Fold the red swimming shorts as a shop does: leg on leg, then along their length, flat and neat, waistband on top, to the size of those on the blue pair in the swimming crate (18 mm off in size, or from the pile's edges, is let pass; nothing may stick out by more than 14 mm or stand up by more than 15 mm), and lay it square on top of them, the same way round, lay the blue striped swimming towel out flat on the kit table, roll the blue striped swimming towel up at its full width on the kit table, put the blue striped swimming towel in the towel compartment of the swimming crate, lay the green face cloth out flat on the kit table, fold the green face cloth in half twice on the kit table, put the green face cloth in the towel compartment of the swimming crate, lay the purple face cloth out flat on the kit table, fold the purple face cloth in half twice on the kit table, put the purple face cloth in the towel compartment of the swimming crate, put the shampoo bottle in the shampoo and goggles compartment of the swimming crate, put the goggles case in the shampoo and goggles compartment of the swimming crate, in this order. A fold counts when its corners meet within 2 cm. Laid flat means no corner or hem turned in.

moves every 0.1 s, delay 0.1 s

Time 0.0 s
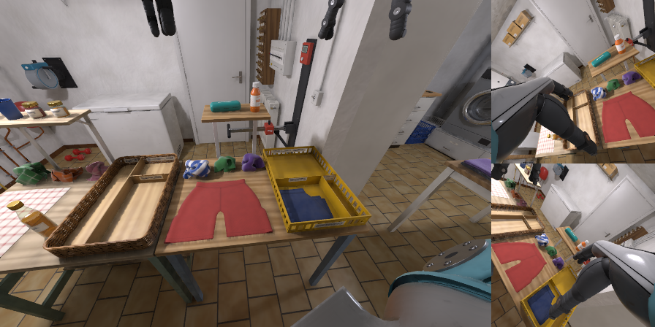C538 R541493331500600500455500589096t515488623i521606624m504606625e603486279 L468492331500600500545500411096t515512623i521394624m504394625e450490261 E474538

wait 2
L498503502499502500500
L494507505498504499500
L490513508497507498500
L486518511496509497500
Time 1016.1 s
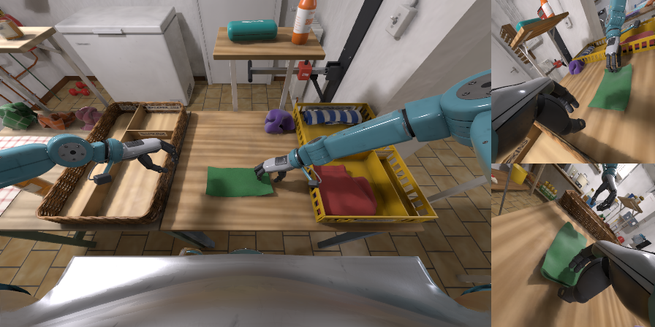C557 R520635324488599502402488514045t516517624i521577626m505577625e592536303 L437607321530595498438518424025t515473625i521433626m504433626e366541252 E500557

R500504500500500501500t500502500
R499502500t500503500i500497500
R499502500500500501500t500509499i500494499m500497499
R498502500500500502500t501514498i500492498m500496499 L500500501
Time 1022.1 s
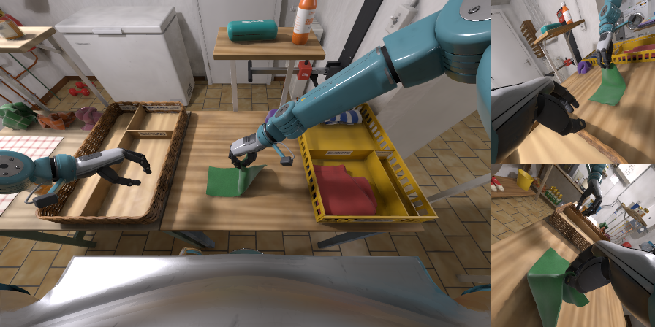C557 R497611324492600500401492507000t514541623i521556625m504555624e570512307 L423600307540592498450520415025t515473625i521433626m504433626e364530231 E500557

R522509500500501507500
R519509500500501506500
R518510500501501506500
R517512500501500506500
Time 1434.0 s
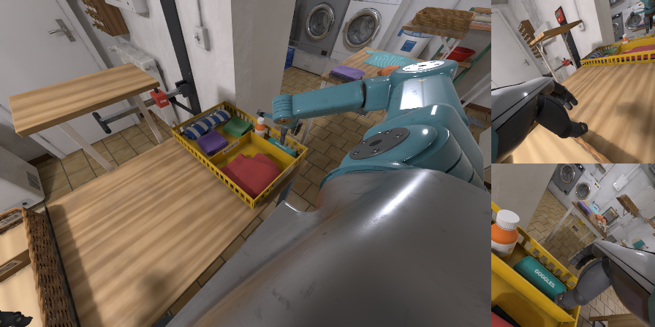C551 R542610379503600504567495574067t515506624i521588625m504588625e588537334 L397601232529592527525519405041t515481625i521425625m504425625e405531134 E454552

R489467480504493502500t500498500i500502500m500502500
R490473482504493502500t500494500i500506500m500506500
R492481487504494502500
R496490493503496501500
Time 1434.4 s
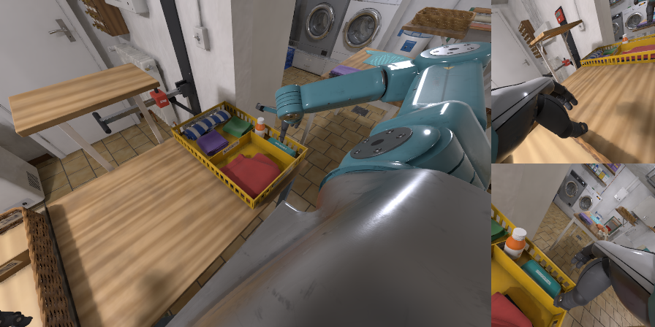C551 R538597372500599511559491580076t515502624i521592625m504592625e592529332 L397601232529592527525519405041t515481625i521425625m504425625e405531135 E454552

hold
hold
hold
hold
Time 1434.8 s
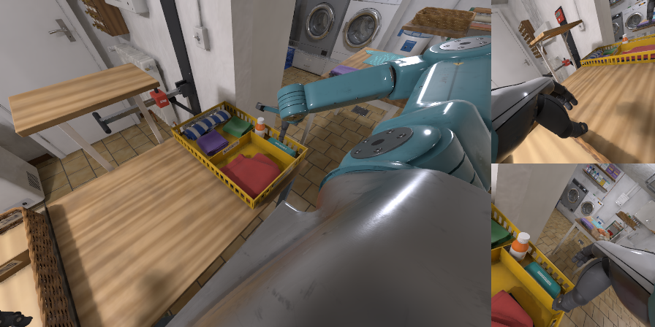C551 R537594370499599514556489582083t515498624i521596625m504596625e592527331 L397601232529592527525519405041t515481625i521425625m504425625e404531135 E454552

R496497512500500501500
R493493523500499502500
R492491528
R492492529500498502500
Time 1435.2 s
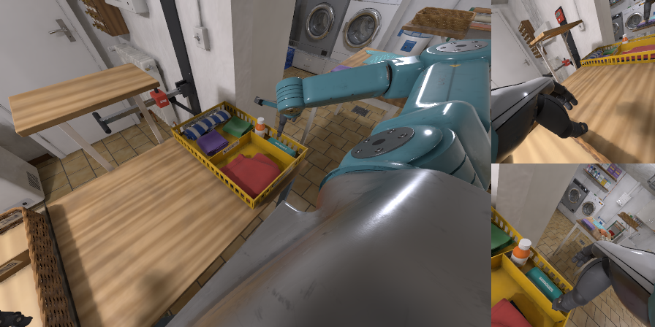C551 R535592376497599514556490582083t515498624i521596625m504596625e592529331 L397601232529592527525519405041t515481625i521425625m504425625e405531135 E454552

R493493528500498502500
R493494528500499503500
R493496528500499503500
R494498528501499502500
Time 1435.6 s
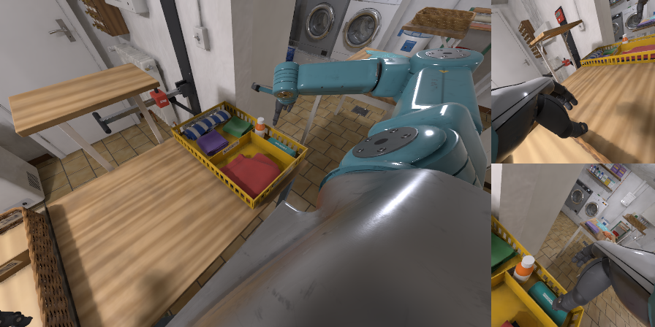C551 R532589388494599513554493584083t515498624i521596625m504596625e589532334 L397601232529592527525519405041t515481625i521425625m504425625e404531135 E454552

R494500530501499502500
R493501532500498502500
R493502534499498502500
R494503536
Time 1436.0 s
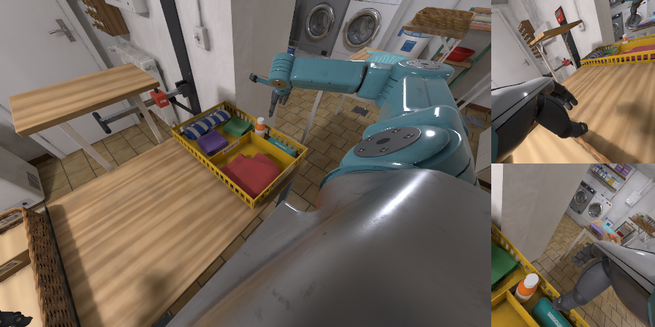C551 R529590403490599511552495585083t515498624i521596625m504596625e583540338 L397601232529592527525519405041t515481625i521425625m504425625e404531135 E454552

R494504536500499502500e481514510
R494505534500499502500e480511510
R495504531500499502500
R496504526500499502500
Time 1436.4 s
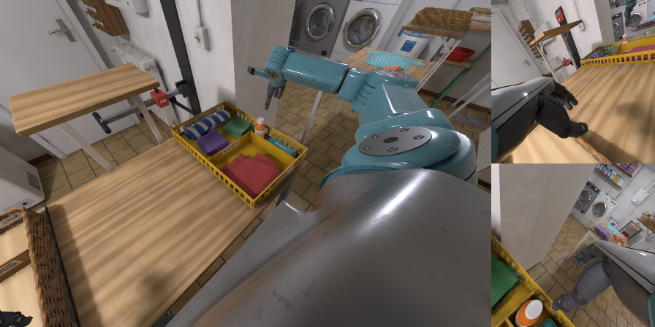C551 R526591416488599510552498586083t515498624i521596625m504596625e577544341 L397601232529592527526519405041t515481625i521425625m504425625e404531135 E454552

R497502520500499502500
R499501513500499501500
R499500506500499501500
hold
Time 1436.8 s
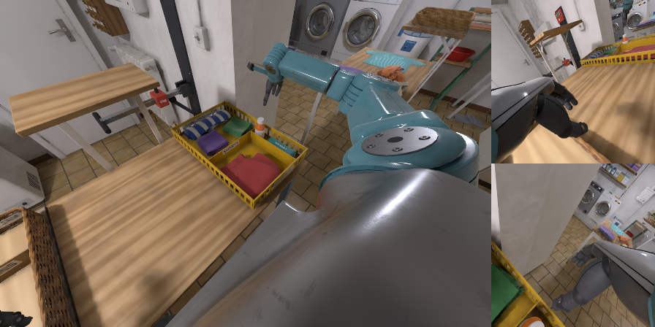C551 R525592423485599509550500586083t515498624i521596625m504596625e570547343 L397601232529592527525519405041t515481625i521425625m504425625e405531135 E454552

hold
hold
R499490489502497500500t500496500i500503500m501504500 L499495501t500505500i500495500m500495500
R496480478503494501500t500498500i500502500m501502500 L499490503501499500500t500502500i500498500m500497500
R495476472504493502500t500494500i500506500m500506500 L499488503t500507500i500493500m500493500
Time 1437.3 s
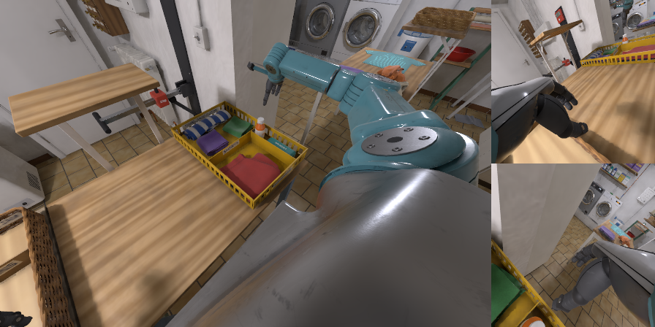C551 R525591422485598510549499587085t515497624i521597625m504597625e572546343 L397600232529592527525519405043t515482625i521424625m504424625e405531134 E454552

R495479472504493502500t500498500i500502500m500502500 L499489503501498500500t500502500i500498500m500498500
R494481472504493501500t500494499i500506499m500507500 L498491503t500507500i500494500m500494500
R494484471503492502500t500496499 L498491503t500502500i500499500m500499500
R493485469503491502500 L499491502501499501500t500507500i500494500m500494500
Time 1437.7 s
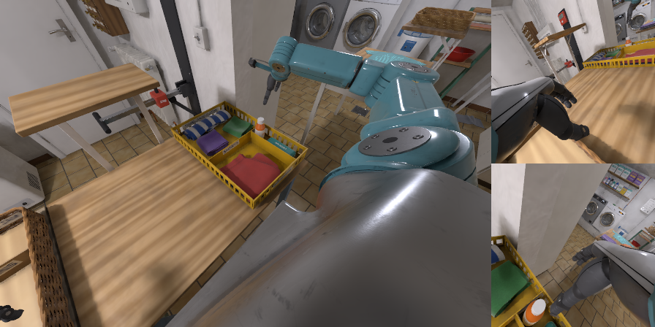C551 R523582410482597515539494592096t515491624i521602625m504602625e582539338 L396596234529592528528520406053t515487625i521419625m504419625e405530134 E454552

R493487466503491503500 L499493502501498501500t500502500i500498500m500498500
R492488463503491503500 L499494502t500507500i500493500m500493500
R492490461503490503500 L499495502500499500500t500503500i500497500m500497500
R492491463503490503500 L500496501501499500500t500508500i500492500m500492500
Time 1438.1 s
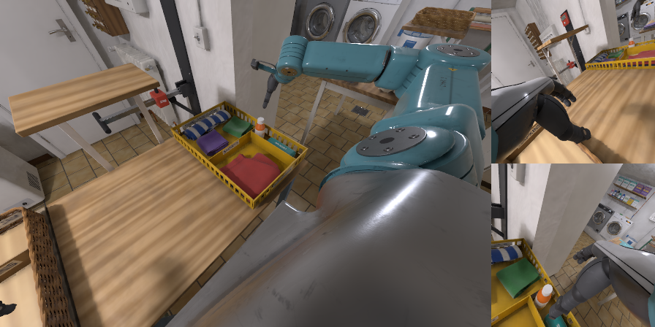C551 R519576396476596517528490596096t515488623i521606624m504606625e591530332 L395593235527592530529522407064t515493625i521414626m504414625e406529134 E454552

R494492467503490503500 L500497500501498500500t500503500i500497500m500497500
R495494475503490503500 L500497500t500508500i500492500m500492500
R497496483503491503500 L500498501500499500500t500511499i500492500m500489500
R498498492502494502500 Lt500513498i500488499m500487500
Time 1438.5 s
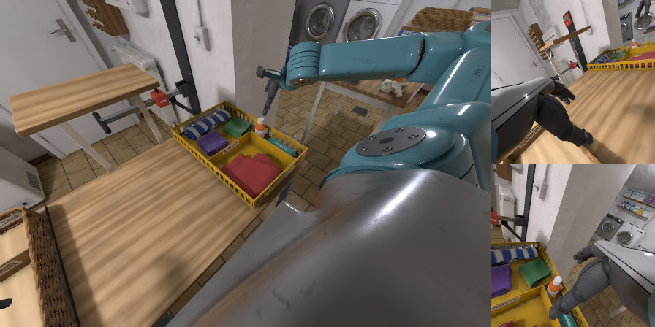C551 R516572382470593518514485598096t515488623i521606624m504606625e597520325 L395591235527591531531522408078t515500625i521407626m504407625e406528133 E454552

L500500500i500492498
R500501500
hold
R500500500 Li500499500
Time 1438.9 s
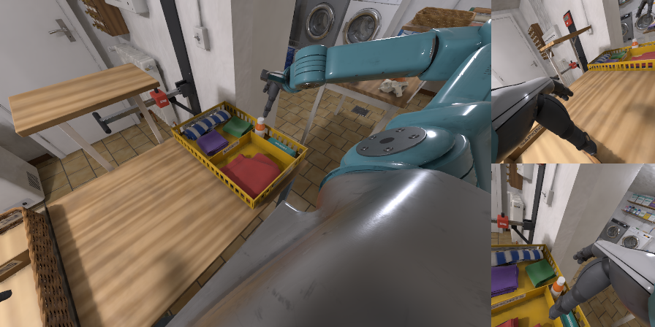C551 R516572380467593518509484598096t515488623i521606624m504606625e598518323 L395591235526591531531522408096t515512623i521395624m504394625e406528133 E454552

hold
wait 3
L501500499
hold
hold
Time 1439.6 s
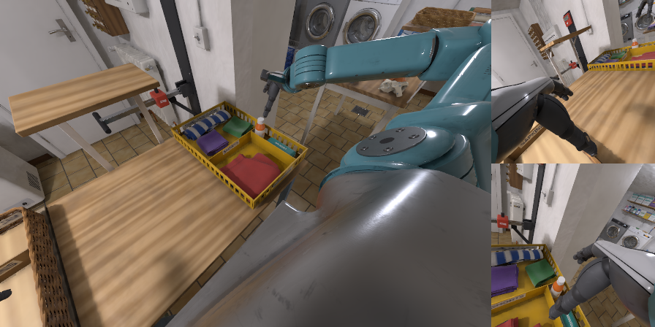C551 R516572380467593518509484598096t515488623i521606624m504606625e598518323 L395591235526591531531522408096t515513623i521394624m504394625e406528133 E454552

hold
hold
hold
hold
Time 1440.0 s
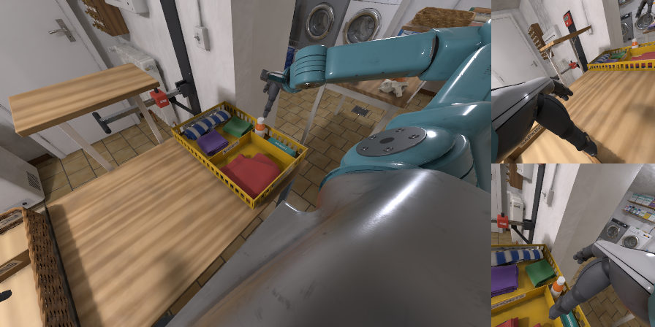C551 R516572380467593518509484598096t515488623i521606624m504606625e598518323 L396591235526591531531522408096t515513623i521394624m504394625e406527133 E454552

hold
hold
hold
hold
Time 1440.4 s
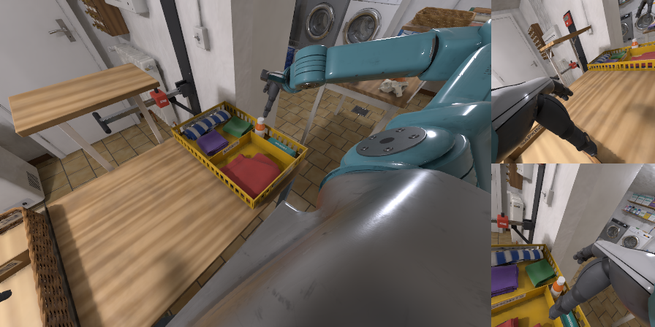C551 R516572380467593518509484598096t515488623i521606624m504606625e598518323 L396591235526591531531522408096t515513623i521394624m504394625e406527133 E454552

hold
hold
hold
hold
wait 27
done
